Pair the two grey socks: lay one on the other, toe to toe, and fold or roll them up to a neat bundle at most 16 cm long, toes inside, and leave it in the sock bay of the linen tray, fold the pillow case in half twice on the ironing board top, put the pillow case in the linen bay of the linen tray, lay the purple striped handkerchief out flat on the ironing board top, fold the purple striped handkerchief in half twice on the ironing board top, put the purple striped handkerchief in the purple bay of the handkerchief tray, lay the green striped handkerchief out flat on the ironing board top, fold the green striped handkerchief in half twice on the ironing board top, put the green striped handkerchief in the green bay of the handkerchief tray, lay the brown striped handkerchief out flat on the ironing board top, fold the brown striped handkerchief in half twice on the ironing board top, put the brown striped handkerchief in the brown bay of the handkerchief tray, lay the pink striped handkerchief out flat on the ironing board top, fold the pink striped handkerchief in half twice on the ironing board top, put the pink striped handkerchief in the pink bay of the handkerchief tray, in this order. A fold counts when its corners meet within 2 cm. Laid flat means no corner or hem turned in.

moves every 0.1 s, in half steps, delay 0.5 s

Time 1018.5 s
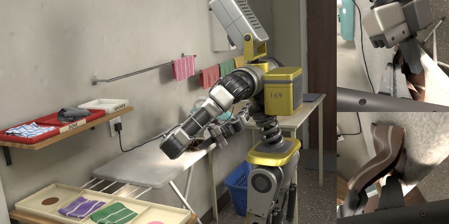C514 R521655689410539481538592508000e614605748 L524641693505561579483578440002e493613583

R502502492
R502502489
R501504490
R502502492
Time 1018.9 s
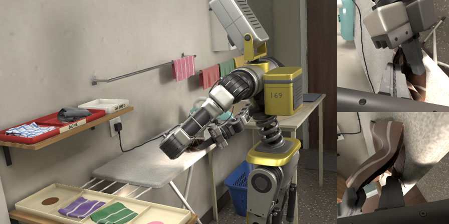C514 R520655687410539482538592508000e614606748 L524641693505561579483578440002e493613583

R502502492
R502502492
R501502494
hold
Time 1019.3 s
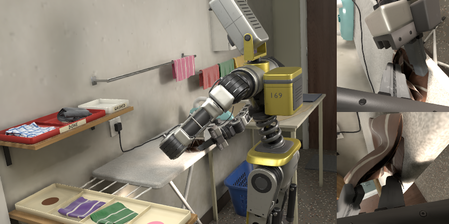C514 R521655686410539482538592508000e613607747 L524641693505561579483578440002e493613583

hold
R500498500
R500494500
R503488501
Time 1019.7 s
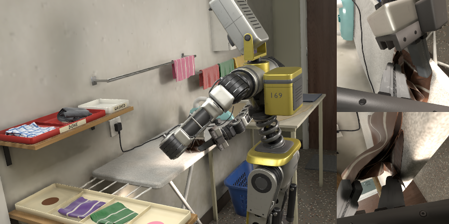C514 R521655684410539482538592508000e613608747 L524641693505561579483578440002e493613583

R507486500
R510486501
R510486501
R507492500
R503498501
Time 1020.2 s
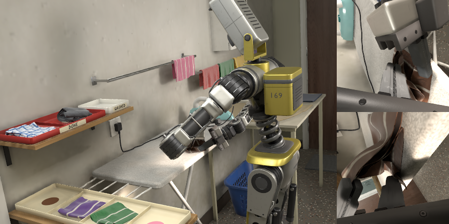C514 R521655684410539481538592508000e613607747 L524641693505561579483578440002e493613583

hold
hold
R509500503494504499514 L500498500496506500500
R522500508486506497507 L498494501491512501500
